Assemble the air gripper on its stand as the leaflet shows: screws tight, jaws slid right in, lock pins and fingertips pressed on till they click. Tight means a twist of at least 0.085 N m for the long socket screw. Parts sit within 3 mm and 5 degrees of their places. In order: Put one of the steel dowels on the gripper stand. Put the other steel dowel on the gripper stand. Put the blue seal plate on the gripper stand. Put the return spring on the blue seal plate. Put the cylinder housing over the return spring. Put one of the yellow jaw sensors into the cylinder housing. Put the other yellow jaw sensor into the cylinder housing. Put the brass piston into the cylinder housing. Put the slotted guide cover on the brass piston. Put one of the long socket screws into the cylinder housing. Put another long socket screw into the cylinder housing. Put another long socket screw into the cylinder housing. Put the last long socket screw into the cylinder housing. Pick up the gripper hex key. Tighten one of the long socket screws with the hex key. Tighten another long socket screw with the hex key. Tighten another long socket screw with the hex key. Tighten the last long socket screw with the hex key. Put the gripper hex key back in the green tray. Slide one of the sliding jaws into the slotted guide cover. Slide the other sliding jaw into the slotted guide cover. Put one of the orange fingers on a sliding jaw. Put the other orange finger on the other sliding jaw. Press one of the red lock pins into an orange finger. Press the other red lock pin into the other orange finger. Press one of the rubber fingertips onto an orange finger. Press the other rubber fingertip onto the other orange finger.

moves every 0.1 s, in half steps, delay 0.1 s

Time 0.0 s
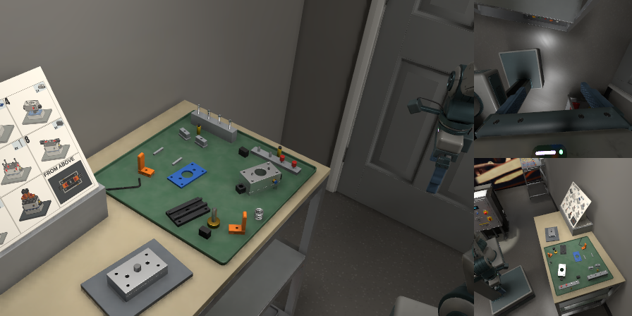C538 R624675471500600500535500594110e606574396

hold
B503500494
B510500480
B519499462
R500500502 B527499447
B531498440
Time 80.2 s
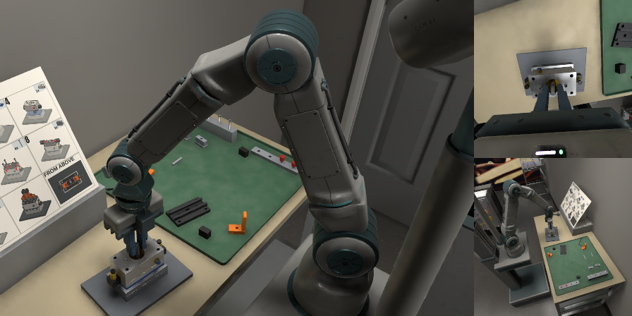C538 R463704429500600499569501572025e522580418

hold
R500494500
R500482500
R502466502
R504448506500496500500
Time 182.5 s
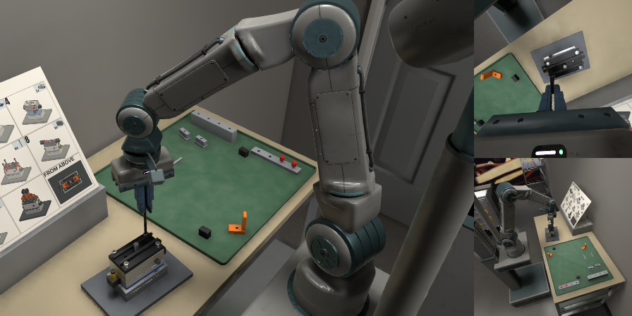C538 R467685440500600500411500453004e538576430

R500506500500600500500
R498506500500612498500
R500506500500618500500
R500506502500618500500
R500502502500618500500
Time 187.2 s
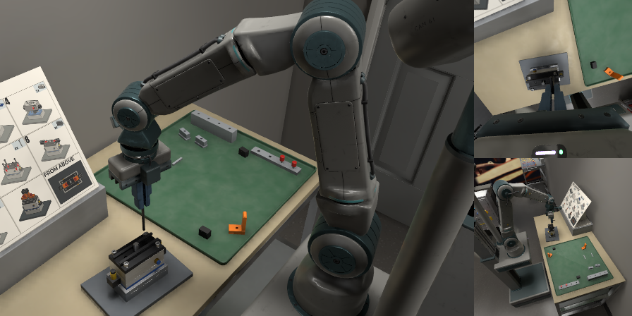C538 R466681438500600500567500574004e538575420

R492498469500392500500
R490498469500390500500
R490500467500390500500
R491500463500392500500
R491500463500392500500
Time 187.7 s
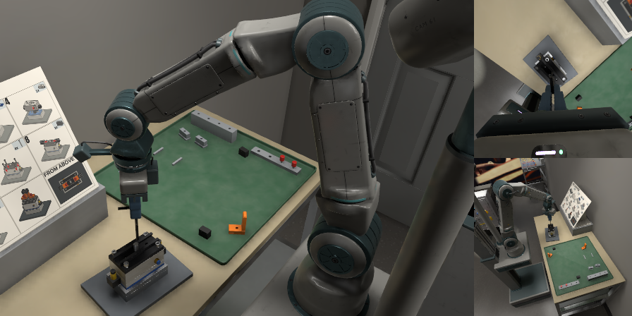C538 R463680430500600500471500596004e538575420

R490500465500392500500
R492500471500392500500
R494498474500392500500
R496500478500392500500
R495502484500392500500
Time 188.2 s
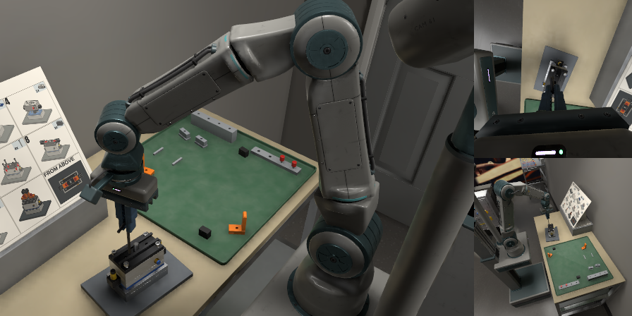C538 R461680421500600500403500525004e536575420

R497506492500392500500
R498508496500392500500
R500510498500392500500
R500510500500392500500
R500508502500392500500
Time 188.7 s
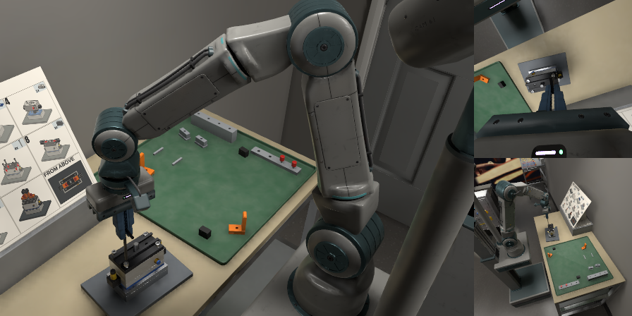C538 R461682418500600501428500430004e535576423

R500506502498398500500
R500502502500436500500
R500500500500478500500
hold
hold
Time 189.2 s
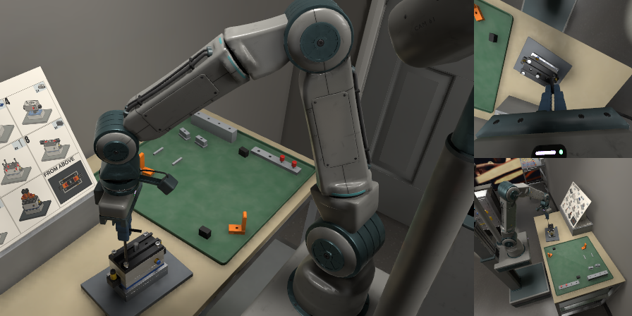C538 R461683419500600500490500401004e534577427

R500504498
R500508498500504500500
R500506498500522500500
R500504500500548500500
R500502500500578500500
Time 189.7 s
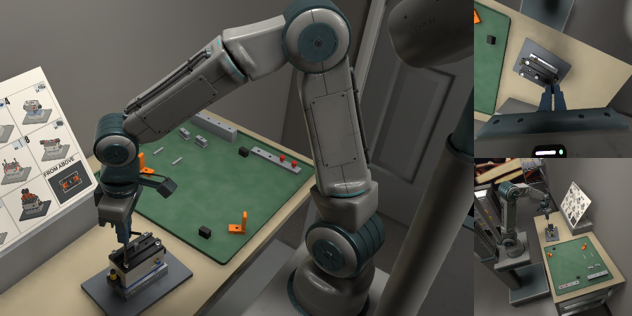C538 R460684418500600500483500402004e534577427

R500504500500600500500
R500506500500610500500
R500506500500614500500
R500508500500616500500
R500508502500618498500
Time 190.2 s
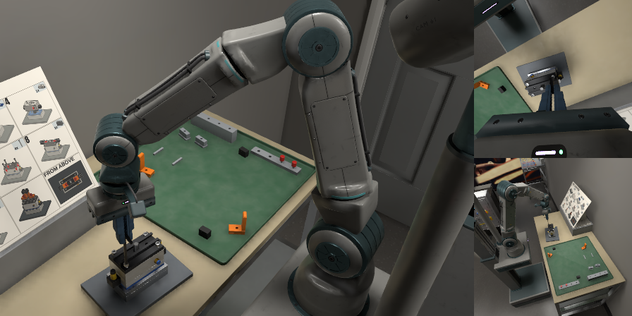C538 R460684418499600500412500453004e533576423

R500508502500620498500
R500508502500620500500
R502508502500620500500
R502508502500618500500
R502508502500618498500
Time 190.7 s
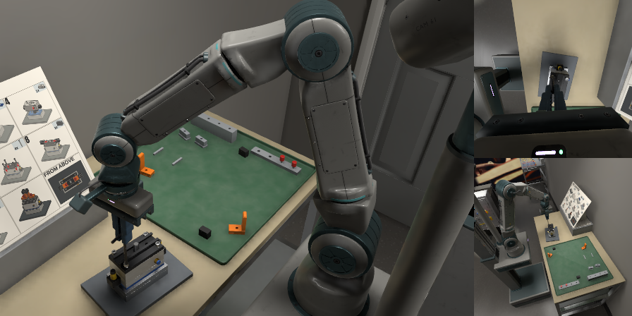C538 R460685418499600500420500559004e533576420

R502508502500620498500
R502508502500620498500
R502508502500618498500
R502508502500618498500
R504508502500620498500
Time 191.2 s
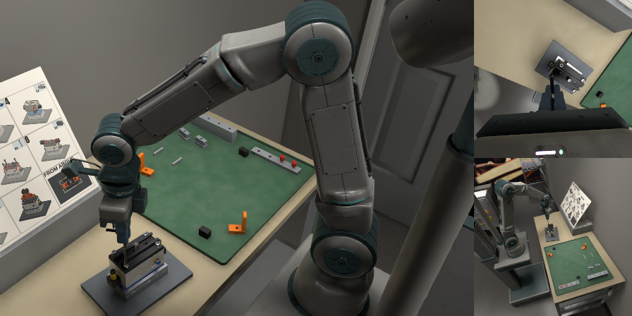C538 R460685418500600500518500598004e533576417

R504508502500620500500
R502508502500620500500
R502508502500618498500
R502508502500618498500
R502508500500620500500
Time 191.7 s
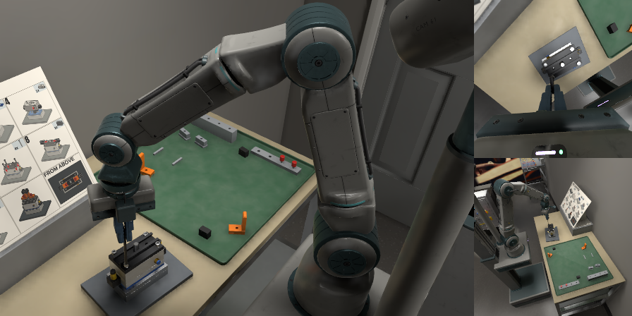C538 R460685419500600500596501526004e533576414

R502508500500620500500
R502508500500618498500
R500508500500618498500
R500506500500620500500
R500506500500612500500
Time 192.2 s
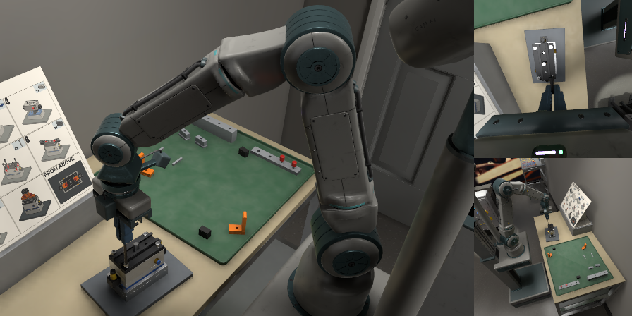C538 R460685418500600500566500425004e533576411

R500502500500570500500
R500496502500516500500
R500494502500454500500
R500494502500406500500
R500496500500386500500
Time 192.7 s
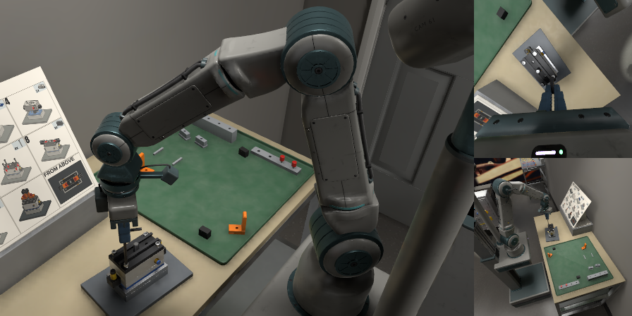C538 R460684419500600500533500406004e533576410

R500498500500382500500
R500500500500382500500
R500500502500382500500
R500500502500382500500
R502500500500382500500
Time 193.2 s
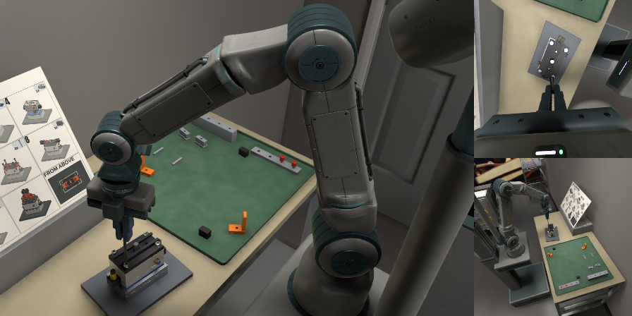C538 R460684419500600500599500487004e533576413

R500500500500382500500
R500500500500382500500
R500500500500382498500
R500500500500380500500
R500500500500380500500
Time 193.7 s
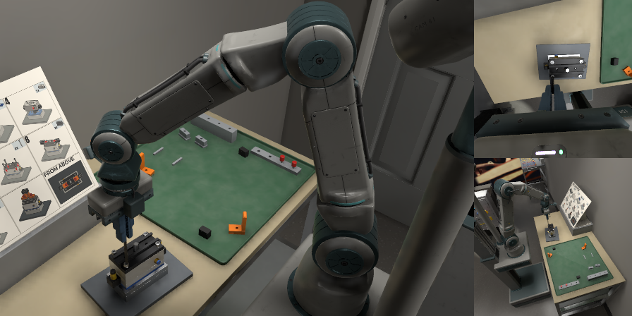C538 R460684419500600500555500583004e533576415

R500500500500382500500
R500500500500382500500
R500500500500382500500
R502500500500382500500
R500500500500382500500
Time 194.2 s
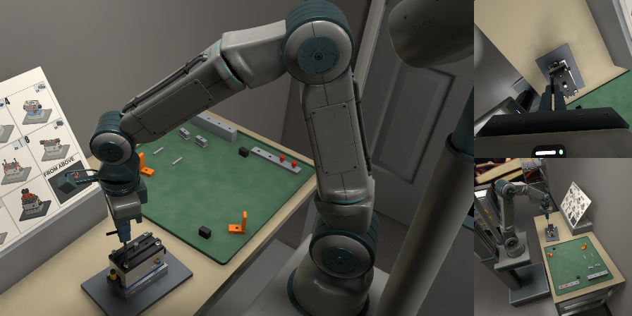C538 R460684418501600500449501586004e533576418

R500500500500382502500
R500500500500380502500
R502500500500380500500
R500500500500382500500
R500500500500382500500
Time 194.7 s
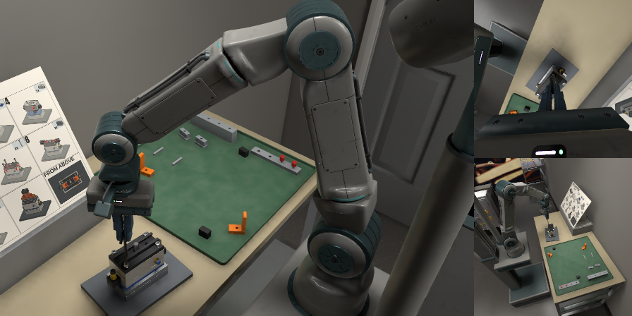C538 R460684418500600500400500491004e534576421

R502498500500390500500
R500498500500430500500
R500500500
hold
R500500500500500500500
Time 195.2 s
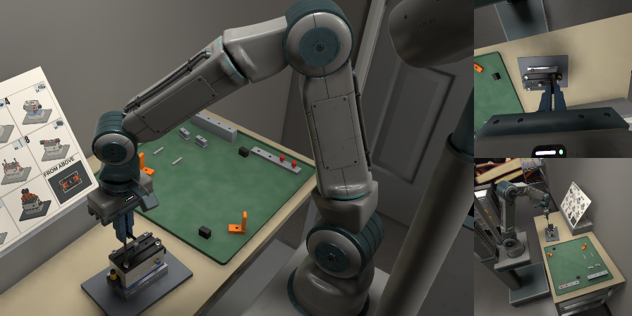C538 R460684418500600500434500425004e534576423

R500500500500502500500
R500504498500512500500
R500508496500526500500
R498510498500552500500
R498508500500578500500
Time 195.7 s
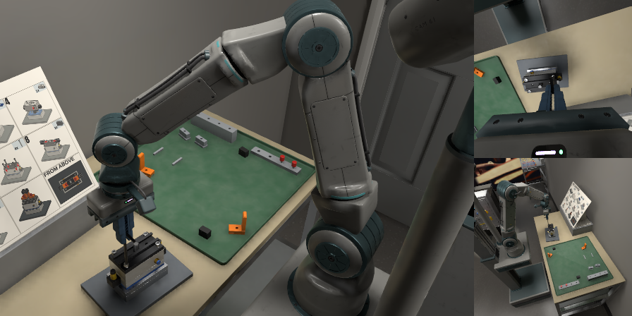C538 R460684418500600500427500432004e533576423

R498510500500600500500
R500510500500614500500
R500510500500618500500
R500510502500620500500
R502510502500620500500
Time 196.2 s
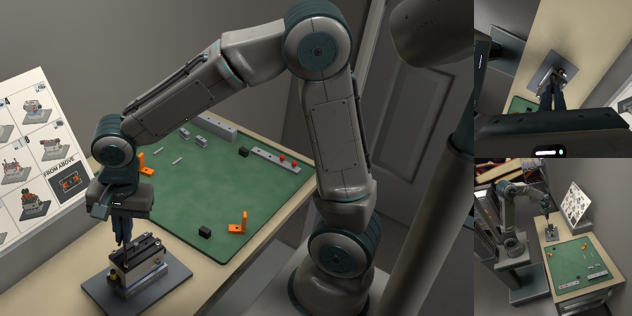C538 R460684418500600500402500518004e533576420

R502508502500620500500
R502510502500620498500
R502510502500620498500
R502508502500620498500
R502508502498620500500
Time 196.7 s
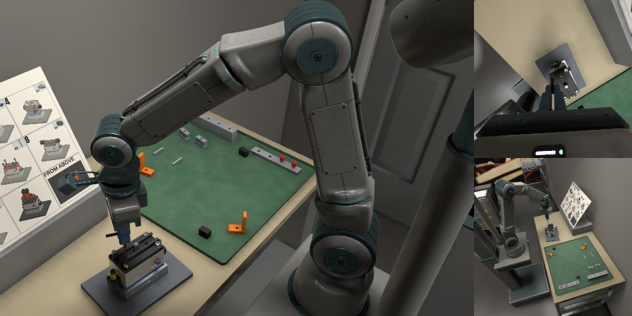C538 R460685418500600500473500596004e533576417

R502508502498620500500
R502508500500620498500
R502508500500620498500
R502508500500620498500
R502508500500620500500
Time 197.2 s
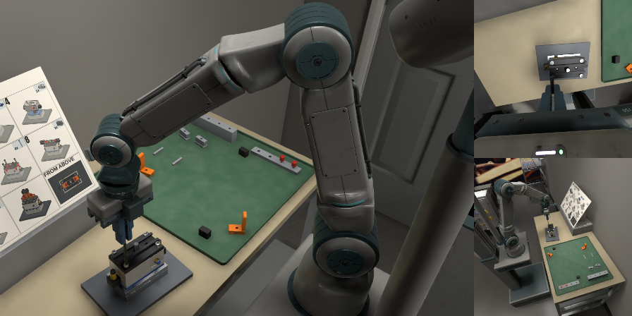C538 R460685418500600500575500566004e533576414

R502508500498620500500
R502510500498620500500
R502510500500620498500
R502510498500620498500
R502510498500620500500
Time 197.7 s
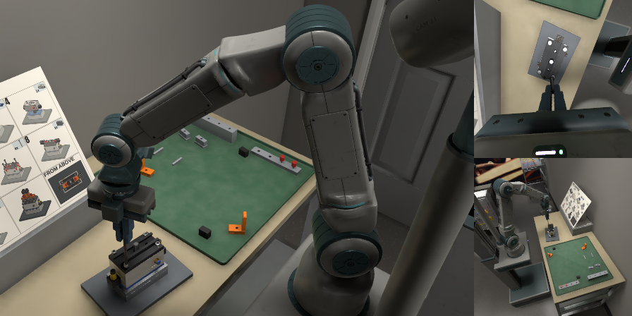C538 R460685419500600500592500461004e532576412

R502510500500620500500
R502508500498612500500
R502504500498570500500
R502498500500518498500
R502496500500456498500
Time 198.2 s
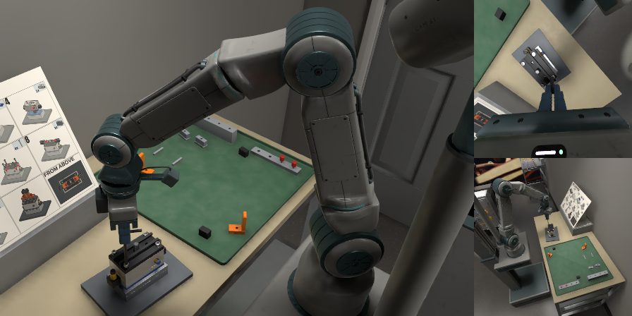C538 R460685418499600500520500402004e533576409

R502494500500406500500
R500494502500386500500
R500498502500382500500
R498500500500382500500
R500500500500382500500
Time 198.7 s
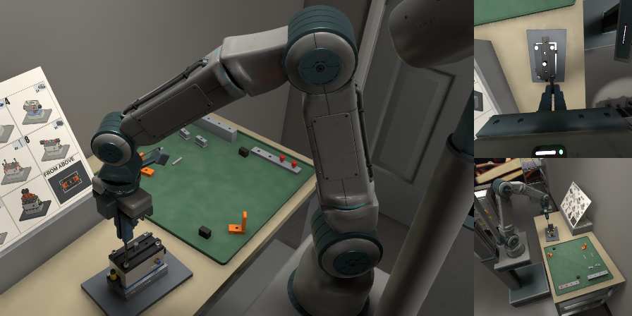C538 R461684419500600500584500445004e533576411

R500500500500382500500
R500500500500382500500
R500500500500382500500
R500500500500380498500
R500500500500380498500
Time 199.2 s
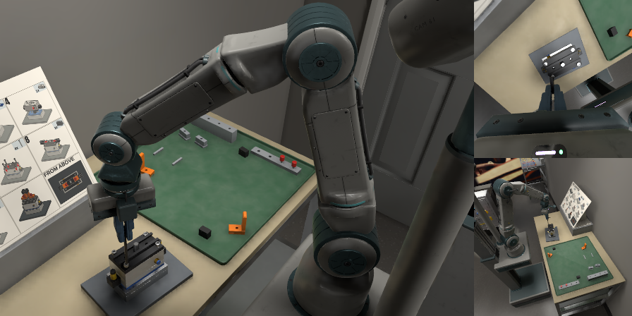C538 R460684418500600500586500551004e534576414

R498500500500382500500
R500500500500382500500
R500500500500382500500
R500500500500382500500
R500500500500382500500
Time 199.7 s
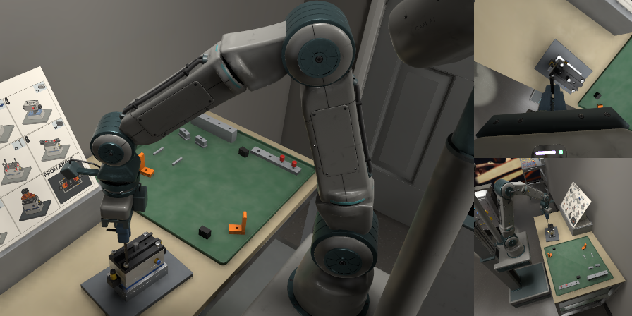C538 R460684418500600500491500600004e533576416

R500500500500380500500
R500500500500380500500
R502500500500382500500
R502500500500382500500
R500500500500382500500
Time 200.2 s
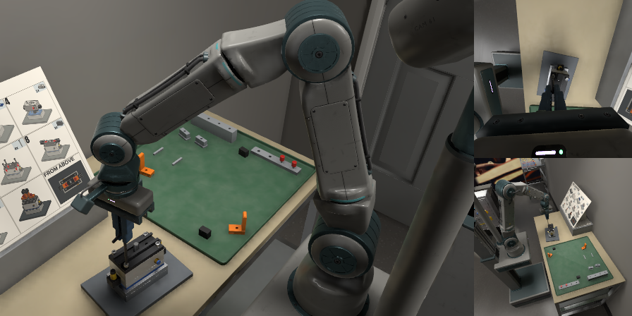C538 R460684418500600500406500535004e533576419

R500500500500382500500
R502500500500382500500e502500504
R502500500500388500500
R500500500500430500500
R500500500500476500500
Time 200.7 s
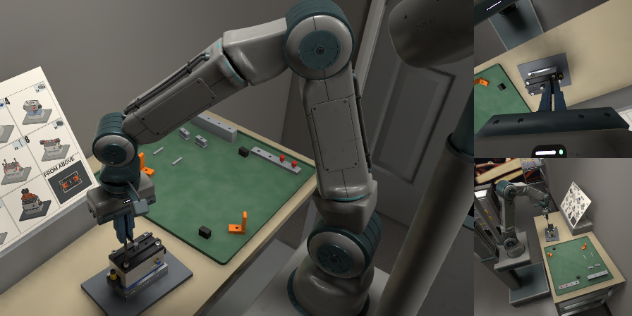C538 R461684418500600500426500433004e534576421

hold
hold
R500504502500512500500
R498508502498528500500
R498510500498552500500
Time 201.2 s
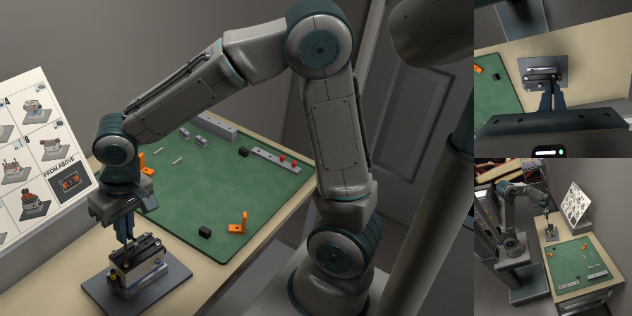C538 R461684418500600501431500427004e534576422

R498510498500578500500
R498510498502600500500
R498510500500614500500
R500510502500618502500
R500510502500620500500
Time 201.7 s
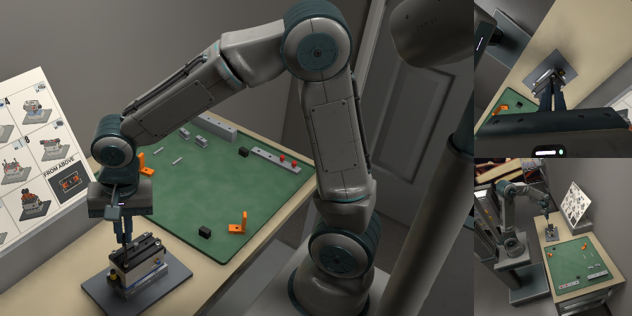C538 R460685418500600500400500495004e533576420

R500508500500620500500
R500508500500620498500
R502508502500620500500
R502508502500620500500
R502508502500620500500
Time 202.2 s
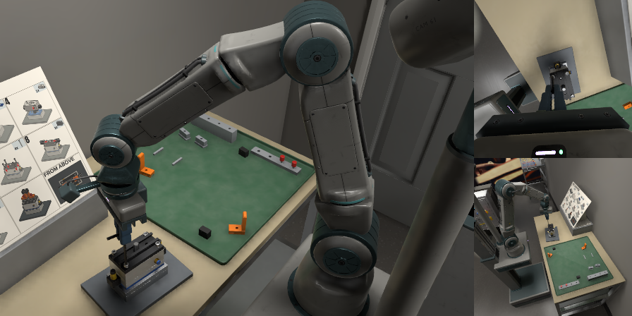C538 R460685418500600500452500588004e533576417

R502508500500620498500
R502508500500620498500
R502508500500620498500
R502508500498620498500
R502508500498620500500
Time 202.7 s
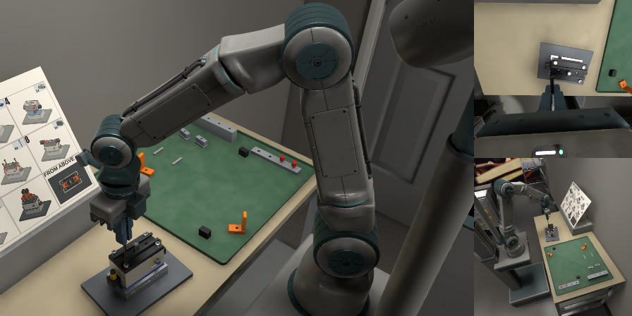C538 R460685418500600500559500581004e532576414

R502508500500620500500
R502508500500620498500
R502508500498620498500
R502508500500620500500
R502508498500620500500
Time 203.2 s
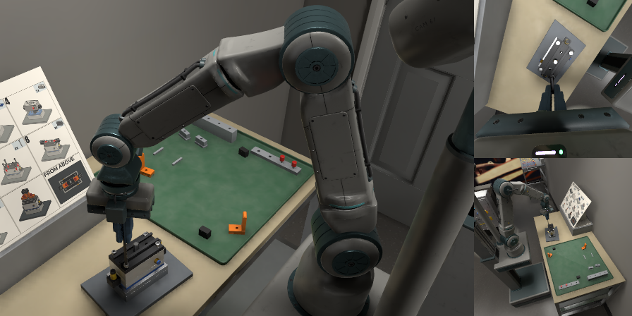C538 R460685419500600500598500482004e532576411

R502508500500620498500
R502508500498620498500
R502508500500612500500
R502502500500570500500
R502496500500516498500
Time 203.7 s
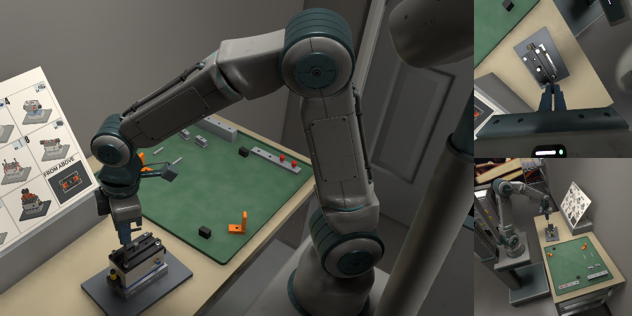C538 R460685418499600500529500404004e532576409

R502494500500454498500
R500494500500408500500
R498496502500388500500
R498498502500382500500
R500500500500380500500
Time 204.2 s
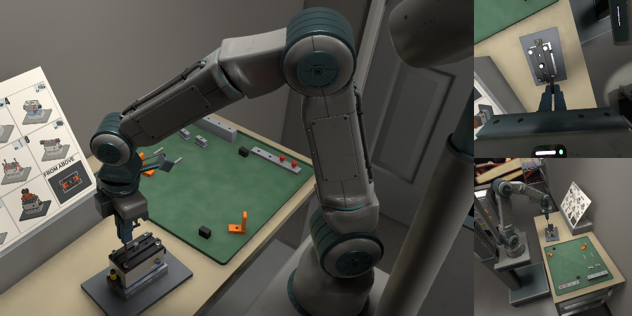C538 R460684419500600500569500428004e533576410

R500500500500382500500
R500498500500382500500
R498498500500382500500
R500500500500382500500
R500500500500382500500
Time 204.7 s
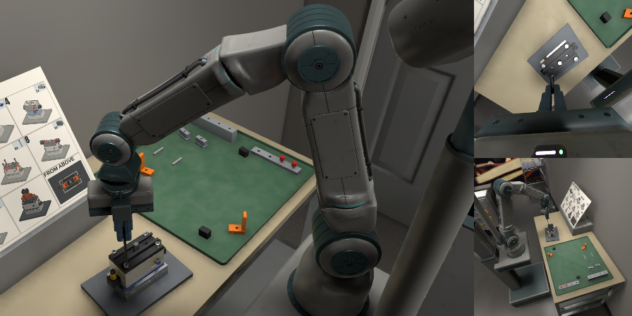C538 R460684419500600500595500531004e533576413

R500500500500382500500
R500500500500380498500
R500500500500380498500
R500500500500382500500
R502500500500382500500
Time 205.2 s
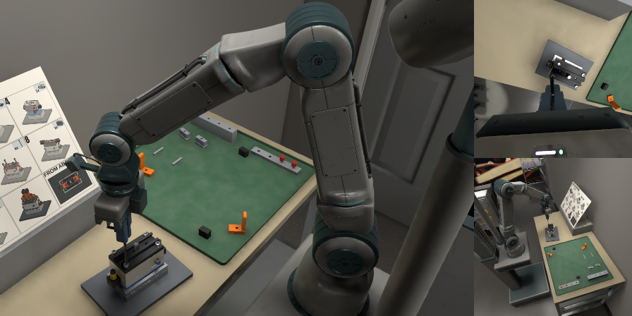C538 R460684418501600500513500599004e533576415

R502500500500382500500
R500502500500382500500
R500502500500380500500
R500500500500380500500e500500502
R500498500500382500500
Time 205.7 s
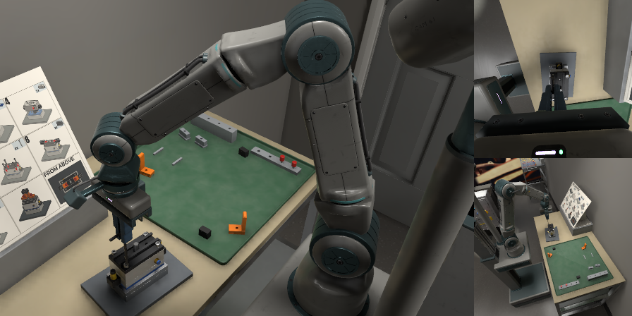C538 R460684418500600500416500555004e533576418

R500498498500382500500
R502500502500382500500
R500500502500382500500
R500500500500390500500
R500500500500430500500
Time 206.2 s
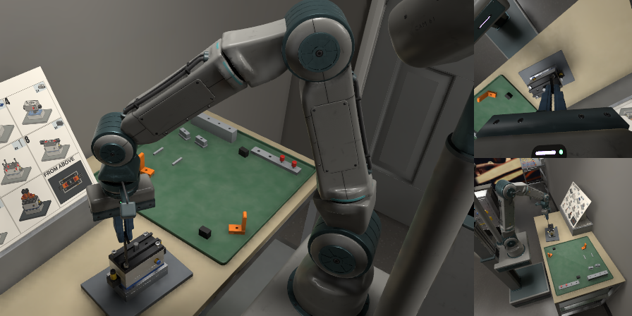C538 R460684418500600500414500449004e533576420

hold
R502500500498496500500
hold
R500500500500500500500
hold
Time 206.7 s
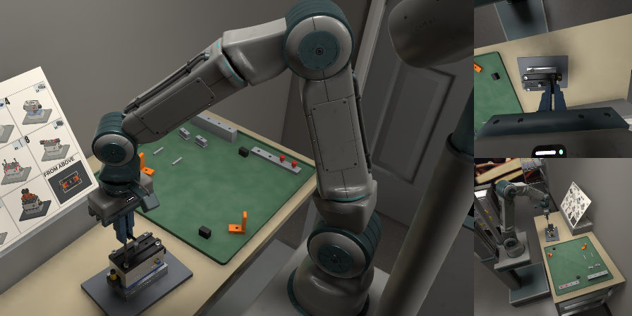C538 R461684418500600500434500425004e534576421

R500500500500502500500
R498504500500512500500
R498508498500526500500
R498510498500552500500
R500508498500580500500
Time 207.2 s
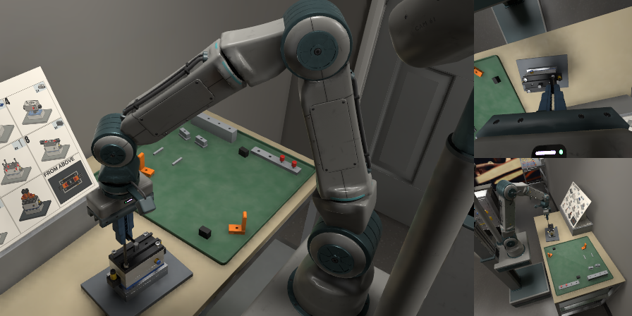C538 R460685418500600500427500431004e533576421

R500508500500600500500
R500508500500612500500
R500508500500618500500
R500508500500620500500
R500510500500620500500
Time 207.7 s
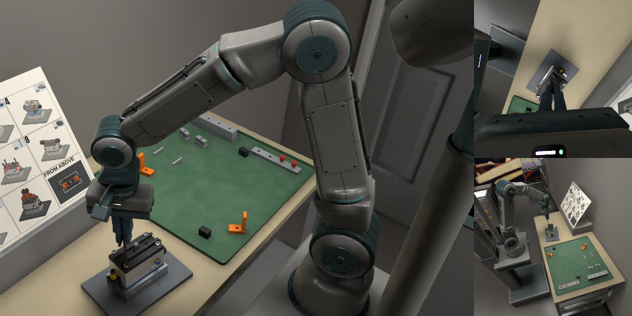C538 R460685418500600500402500517004e532576418

R502510502500620500500
R502510502498620500500
R502510502498620500500
R502510500500620498500
R500510500500620498500
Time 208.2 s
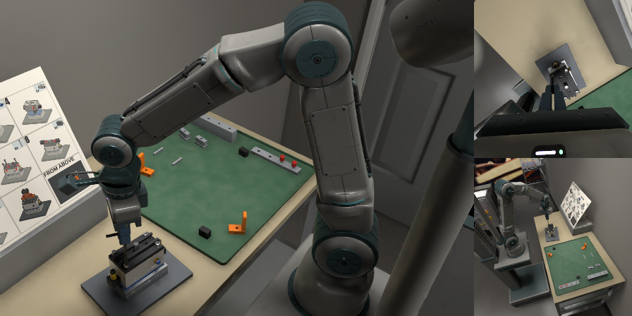C538 R460685418499600500473500596004e532576415

R502508500500618498500
R502508500500618500500
R502508500500620500500
R500508500498620500500
R500508502498620500500
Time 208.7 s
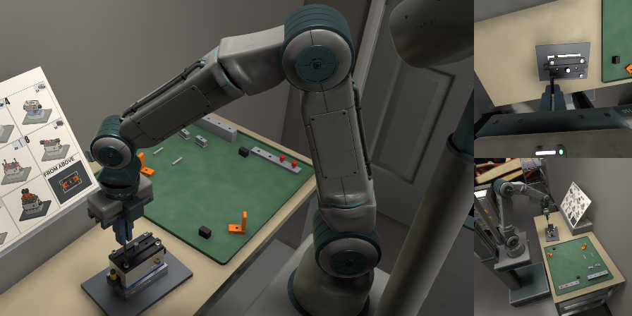C538 R460685418499600500575500566004e532576413

R502508500500620500500
R502508500500620500500
R500508500500620500500
R500508500498620500500
R500508500498620500500
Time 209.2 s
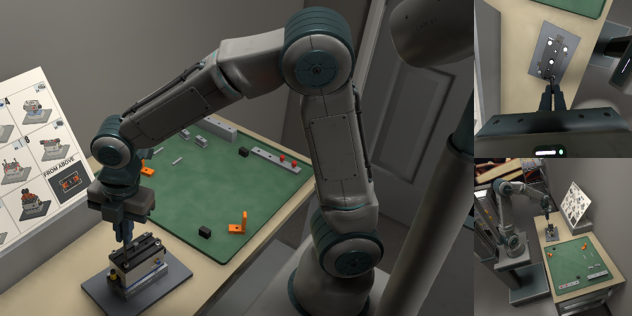C538 R460685419500600500592501461004e532576410

R500508500500620500500
R500508498500610500500
R500502500500568500500
R500498500500518500500
R500494500500456500500
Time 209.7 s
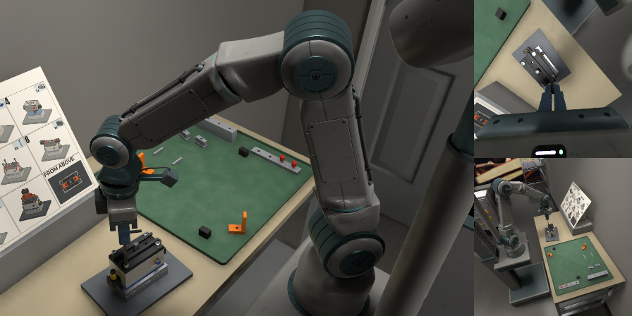C538 R460685418500600500521500402004e532576407

R500492500500406500500
R500496502500386500500
R500498502500382500500
R500500500498382500500
R500500500500382500500
